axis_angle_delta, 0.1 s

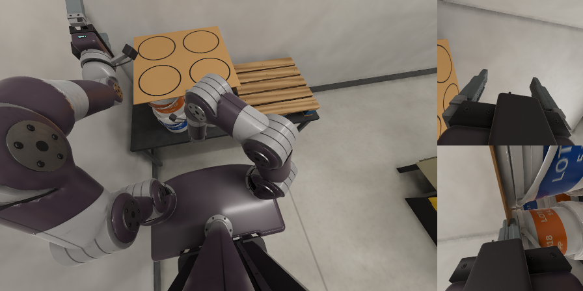R 513 26 376, 100 3 0, 0 0 -100, 3. L 527 238 676, 96 10 24, -23 -10 97, 94. Base. Camera -1 -10 900, 39 -8 -92, -19 -98 0

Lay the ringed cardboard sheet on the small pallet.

right position: 0.1 -0.1 1.1; rotation: -0.51 0.68 0.53 0.1; gripper: 0.0
left position: 0.1 0.0 0.0
base: 0.0 0.0 0.0
